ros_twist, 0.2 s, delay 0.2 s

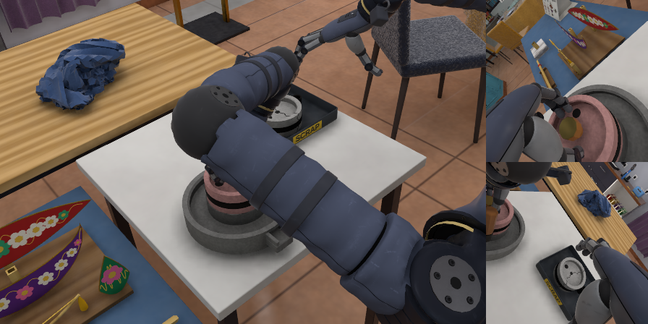R 521 -111 242, 0 0 -100, 88 48 0, 96, tips 15 -36 107, 21 129 107, 4 130 108, -13 131 104, -31 125 84. L 537 160 136, 0 0 -100, -13 -99 0, 51, tips 15 -14 124, 24 -80 125, 6 -79 125, -10 -40 66, -21 -39 60. Camera -87 582 785, 62 -44 -65, -63 -77 -8

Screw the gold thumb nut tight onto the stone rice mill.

right_twist: {linear: {x: 0.000, y: 0.000, z: 0.000}, angular: {x: 0.00, y: 0.00, z: 0.00}}
right_gripper: {position: 0.096}
right_thumb: {thumb_x: 0.000, thumb_y: 0.000, thumb_z: 0.000}
right_index: {index_x: 0.000, index_y: 0.000, index_z: 0.000}
right_middle: {middle_x: 0.000, middle_y: 0.000, middle_z: 0.000}
right_ring: {ring_x: 0.000, ring_y: 0.000, ring_z: 0.000}
right_little: {little_x: 0.000, little_y: 0.000, little_z: 0.000}
left_twist: {linear: {x: 0.000, y: 0.000, z: 0.000}, angular: {x: 0.00, y: 0.00, z: 0.00}}
left_gripper: {position: 0.039}
left_thumb: {thumb_x: 0.000, thumb_y: -0.008, thumb_z: 0.000}
left_index: {index_x: 0.000, index_y: 0.009, index_z: 0.000}
left_middle: {middle_x: 0.000, middle_y: 0.012, middle_z: 0.000}
left_ring: {ring_x: 0.000, ring_y: 0.000, ring_z: 0.000}
left_little: {little_x: 0.000, little_y: 0.000, little_z: 0.000}
